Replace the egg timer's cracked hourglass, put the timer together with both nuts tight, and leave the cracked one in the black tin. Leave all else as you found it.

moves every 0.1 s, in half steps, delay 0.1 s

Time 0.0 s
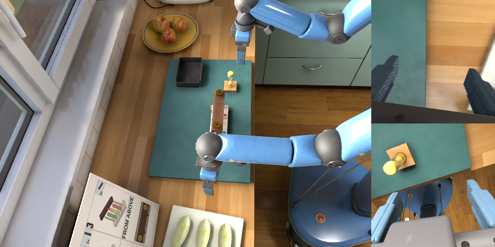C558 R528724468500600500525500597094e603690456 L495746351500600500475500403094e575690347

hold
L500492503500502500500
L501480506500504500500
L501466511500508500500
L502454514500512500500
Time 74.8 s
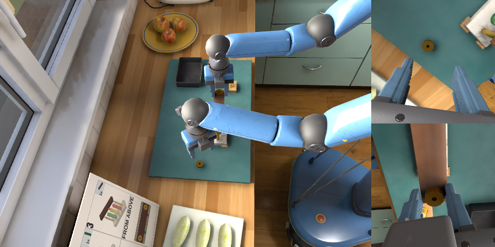C558 R504730426500600500400500509035e583674438 L486730369500600500590500543056e565682355

R503500500500606500500
R502500501500608500500
R500500500500608500500
R500500500500606500500
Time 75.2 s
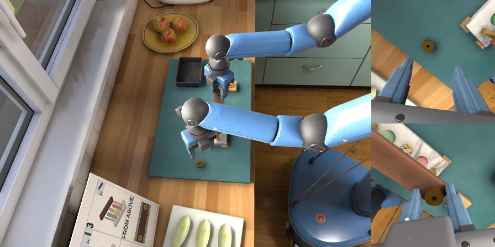C558 R504730426500600500438500579035e583674438 L486730369500600500590500543056e565682355

R500498500500606500500
R500498500500606500500
R501498498499606502500
R501500498499606502500
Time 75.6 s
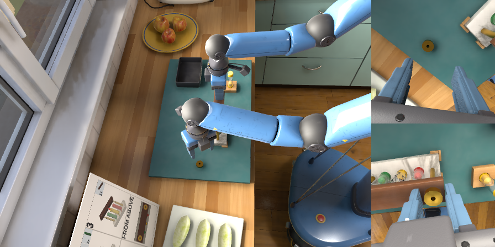C558 R504730426500600500515500599035e583674438 L486730369500600500590500543056e565682355

R500500500500606500500
R500498500500608500500
R500498500500608500500
R500500500500606500500
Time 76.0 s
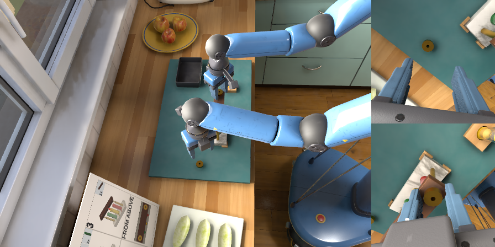C558 R504729426500600500583500556035e583674438 L486730369500600500590500543056e565682355

R500500500500606500500
R503500500500606500500
R502498501500606500500
R500498500500604500500
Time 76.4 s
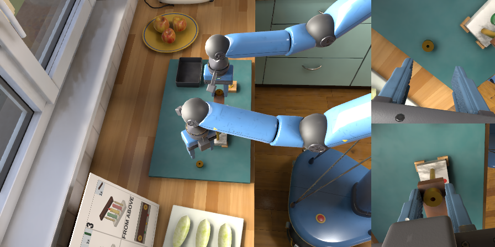C558 R504730426500600500598500479035e583674438 L486731369500600500590500543056e565682355

R500498500500594500500
R502500501500578500500
R502500501500560500500
R501500498500542500500
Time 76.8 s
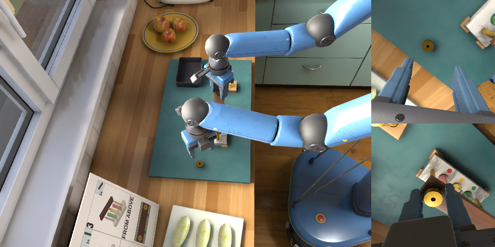C558 R504729426500600500560500420035e583674438 L486730369500600500590500543056e565682355

R501500498500522500500
hold
hold
R500498500500500500465
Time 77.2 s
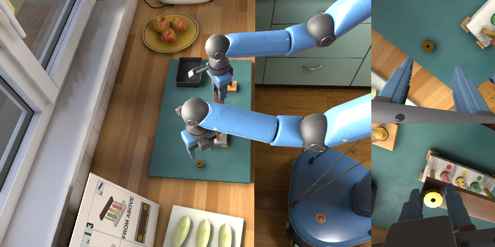C558 R504730426500600500543500410035e583674438 L486730369500600500590500543056e565682355

hold
hold
hold
hold
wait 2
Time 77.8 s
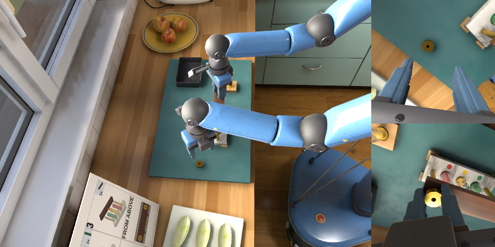C558 R504729426500600500543500410025e583674438 L486730369500600500590500543056e565682355

hold
R500500500500486500500
R500500500500472500500
R500500500500456500500
R501500498500442500500
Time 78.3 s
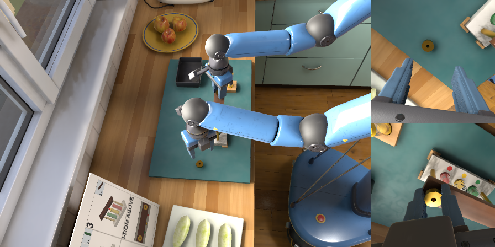C558 R504729426500600500556500417025e583674438 L486730369500600500590500543056e565682355

R501500498500428500500
R501500498500418500500
R501500498499414502500
R501500498499412502500
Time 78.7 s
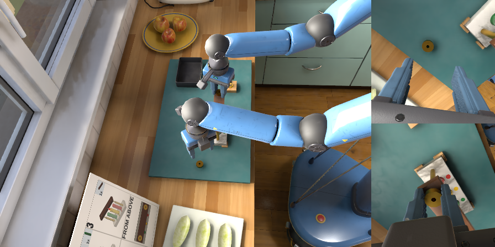C558 R504729426500600500592500460025e583674438 L486731369500600500590500543056e565682355

R501500498500412500500
R501500498500412500500
R501500498500412500500
R501500498500412500500
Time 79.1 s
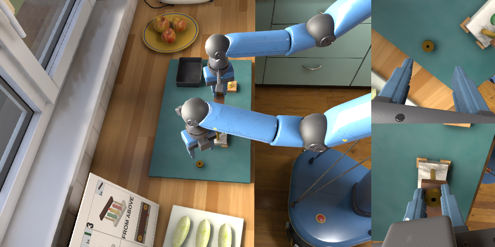C558 R504729426500600500596500526025e583674438 L486731369500600500590500543056e565682355

R503500500500412500500
R503500500500412500500
R503500500500412500500
R503500500500412500500
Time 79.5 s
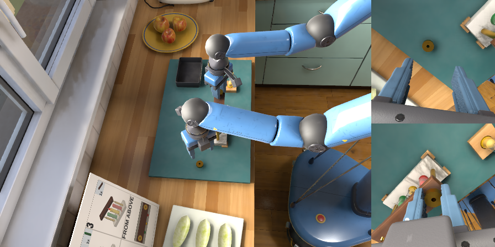C558 R504729426500600500559500581025e583674438 L486731369500600500590500543056e565682355

R503500500500412500500
R503500500498412499500
R503500500500412497500
R503500500500412500500
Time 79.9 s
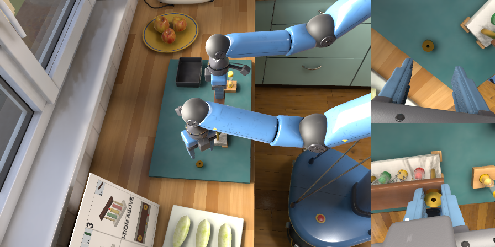C558 R504729425500600500495500600025e583674438 L486731369500600500590500543056e565682355

R503500500500412500500
R503500500500414500500
R503502500500414500500
R504502501500412500500
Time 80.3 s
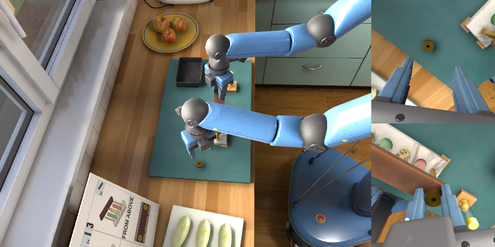C558 R504729425500600500434500575025e583674438 L486731369500600500590500543056e565682355

R503500502500412500500
R503500502500412497500
R502502501500412497500
R502502501500412500500
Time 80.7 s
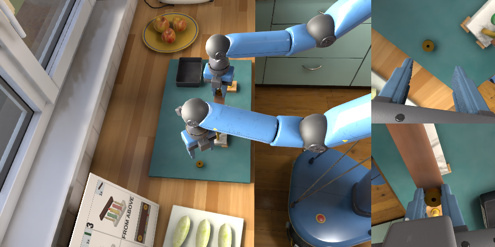C558 R504729425500600500403500526025e583674438 L486731369500600500590500543056e565682355

R503502502500412500500
R503502502500412500500
R502502501500414500500
R500502503500412500500
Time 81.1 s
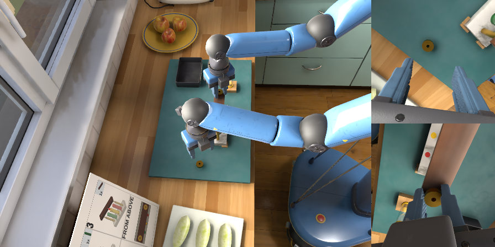C558 R504729425500600500412500452025e583674438 L486731369500600500590500543056e565682355

R500502503500412500500
R500502503500414500500
R499502502500424500500
R499502502500436500500
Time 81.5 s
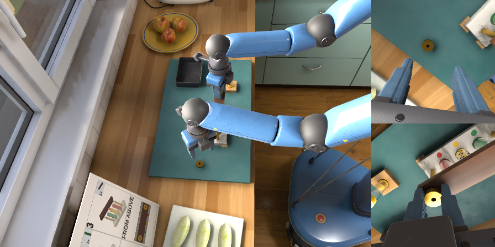C558 R504729425500600500459500409024e583674438 L486730369500600500590500543056e565682355

R499502502500450500500
R499502502500466500500
R499502502500482500500
hold
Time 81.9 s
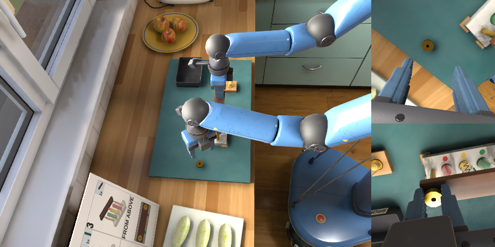C558 R504729426500600500492500400024e583674438 L486730369500600500590500543056e565682355

hold
R499502502500502500515
R499502502500502500511
hold
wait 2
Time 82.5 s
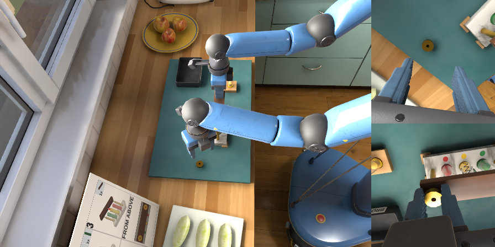C558 R504729426500600500493500400024e583674438 L486730369500600500590500543056e565682355

hold
hold
hold
hold
hold
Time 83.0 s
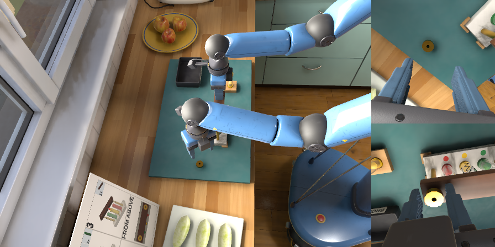C558 R504730426500600500492500400035e583674438 L486731369500600500590500543056e565682355

R500500500500516500500
R501500498500534500500
R501498498500552500500
R501498498500568500500
